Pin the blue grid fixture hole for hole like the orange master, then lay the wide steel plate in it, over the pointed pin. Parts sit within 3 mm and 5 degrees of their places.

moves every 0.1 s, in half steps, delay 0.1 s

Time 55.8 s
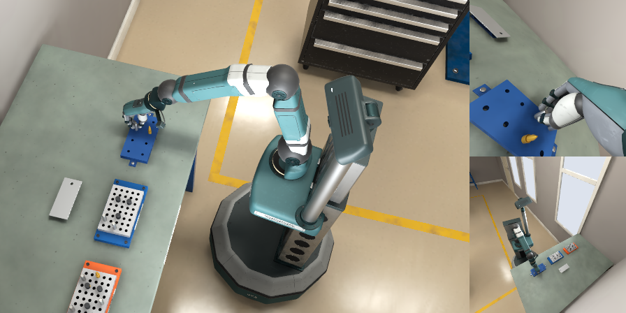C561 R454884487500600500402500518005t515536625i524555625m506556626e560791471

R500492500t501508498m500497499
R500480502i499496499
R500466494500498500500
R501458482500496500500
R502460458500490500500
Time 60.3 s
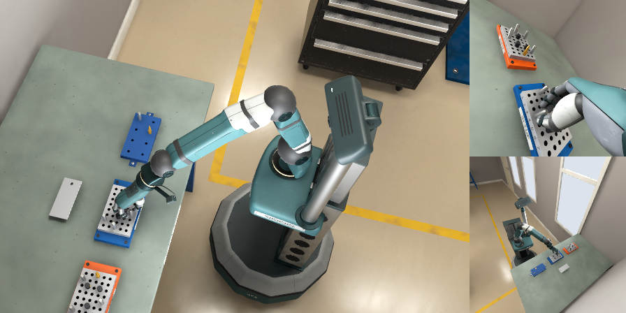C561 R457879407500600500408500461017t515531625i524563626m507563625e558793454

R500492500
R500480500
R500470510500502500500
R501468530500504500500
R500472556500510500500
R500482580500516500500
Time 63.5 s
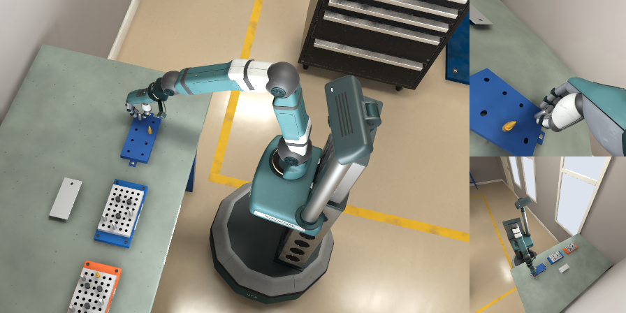C561 R456884498500600500404500526011t515533625i524560626m507560625e561792473

Rt500506500i500494500m500495500
Rt500501500i500494500m500495500
Rt500504498i500498499m500499499
Rt501509497i499497498m499498498
Ri499499498
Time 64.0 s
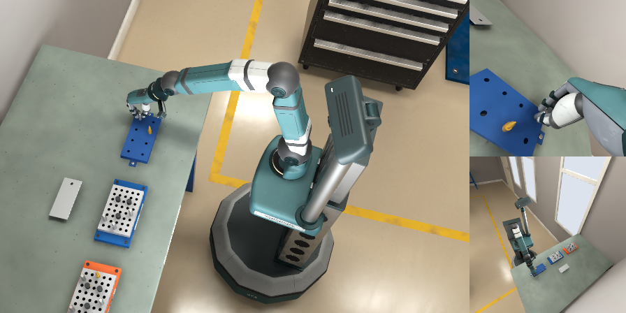C561 R456884498500600500404500526005t515536625i524554626m507556626e561791473

R500492500t501509498i499496499m499496499
R500478500t501507498m500496499
R498468492500498500500t500505499i499496499
R495466476500494500500
R490470452500490500500
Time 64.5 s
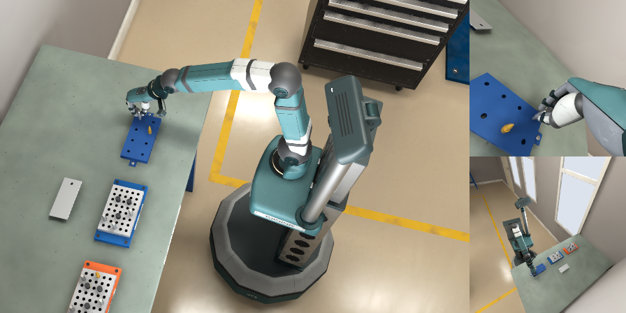C561 R455880497500600500403500525003t515537625i524555626m506557626e562791473

R485476427500484500500t501507498
R482482407500480500500
R479486391500476500500
R479490383500476500500t501507498
R477490381498476500500t501508497i499496498m500496498
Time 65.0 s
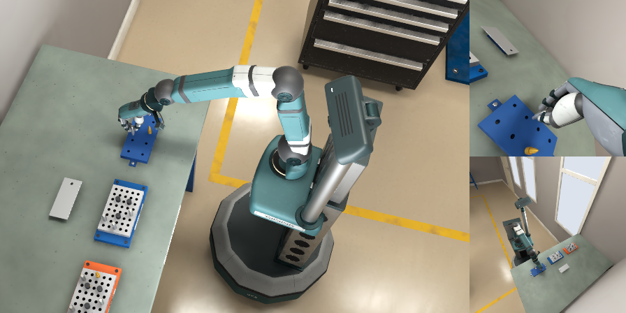C561 R452874476500600501400500509003t515537625i524555626m506557626e563791469

R477490381498476500500
R479492379498476500500
R479492377498476502500i499496499
R477492377498478502500
R479496385498478500500
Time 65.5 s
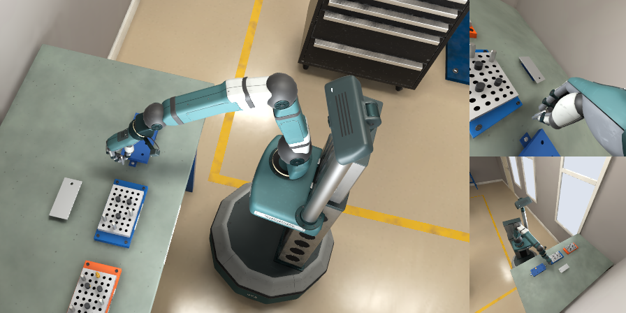C561 R446872446500600500401500488003t515537624i524555626m507557625e559792464

R483502395500480500500
R486508415500486500500
R491514440498490500500
R496516464
R499514484
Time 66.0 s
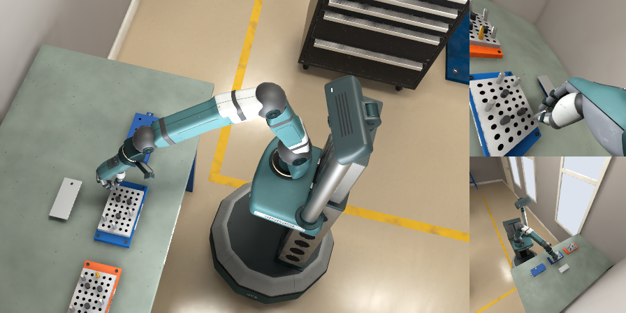C561 R442874425500600501403500474003t515537624i524555626m507557625e551795458

R500510494
hold
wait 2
R500500500
R500504500
R500508500
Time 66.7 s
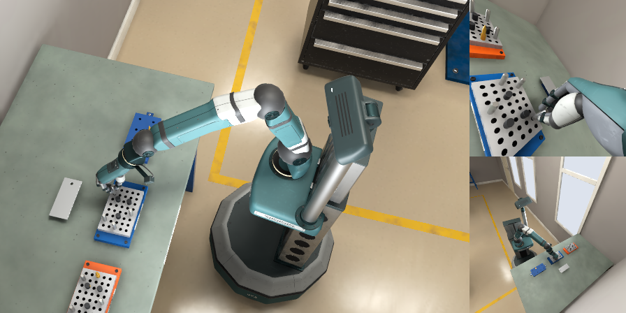C561 R442875424500600500403500474003t515537624i524555626m507557625e551796457

R500512500
R500516500
R500518500
R500512500
hold
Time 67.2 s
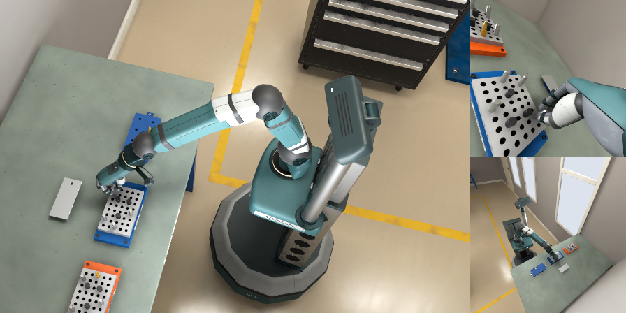C561 R442879424500600500403500474003t515537624i524555626m507557625e549796457

hold
Rt500506499i499497499
Rt500502500i500499500m500499500
Rt500499500i500501500m500501500
Rt500497500i500503500m500503500
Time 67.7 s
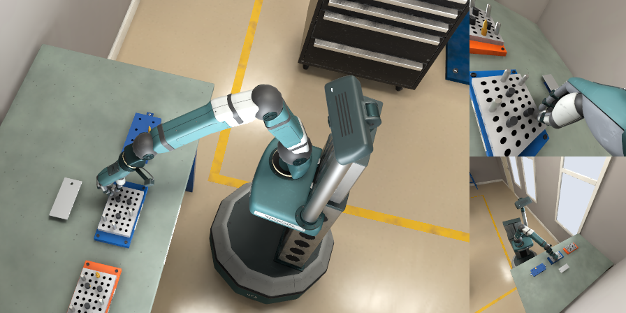C561 R442879424500600500403500474004t515536625i524555626m507557626e549796457

Rt500495500i500505500m500505500
Rt500494499i500508499m500506499
Rt500497500i500506500m500503500
Rt500499500i500503500
R500498500
